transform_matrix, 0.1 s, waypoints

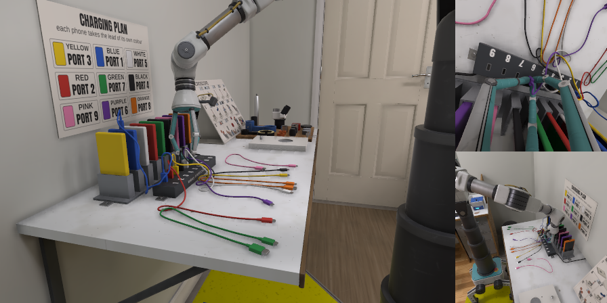R 582 -203 46, -11 24 -96, 14 96 23, 1, tips 0 -9 197, 6 4 200, 0 5 200. Base. Camera 214 562 286, 30 -92 -25, -95 -30 -2
matrix: -0.983 0.142 -0.114 0.582 0.110 0.963 0.244 -0.203 0.145 0.228 -0.963 0.046; gripper: 0.001; thumb: 0.000 -0.009 0.197; index: 0.006 0.004 0.200; middle: 0.000 0.005 0.200
base: 0.000 0.000 0.000

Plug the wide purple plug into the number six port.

matrix: -0.983 0.141 -0.117 0.582 0.109 0.964 0.244 -0.203 0.147 0.227 -0.963 0.046; gripper: 0.076; thumb: 0.000 0.028 0.178; index: -0.045 -0.026 0.164; middle: 0.047 -0.027 0.163
